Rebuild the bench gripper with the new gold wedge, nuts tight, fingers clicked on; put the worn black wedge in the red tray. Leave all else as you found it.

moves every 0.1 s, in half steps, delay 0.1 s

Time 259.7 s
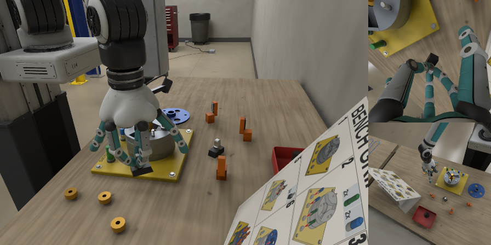C527 R472566349498600503501503400007t500488646i590471645m508510646r493509646l403469642e424434408

R486422570507474503500
R484452588507476503500i499501500m490487490r510491492
R481480602507476503500
R479498605510474502500
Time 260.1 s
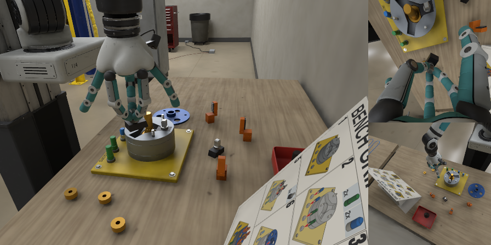C527 R470552363496600506518507402007t500488646i590471645m508510646r493509646l403469642e418428419

R480510599510476502500
R485542569508480501500
R491572535506486500500
R497572514
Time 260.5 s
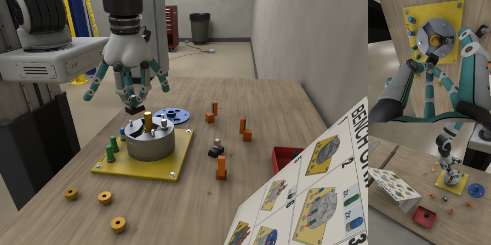C527 R466556383493599511535512407007t500488646i589471645m508510646r494509646l403469642e415425426

R499552504500498500500
R498528499
R496510500
R498502499
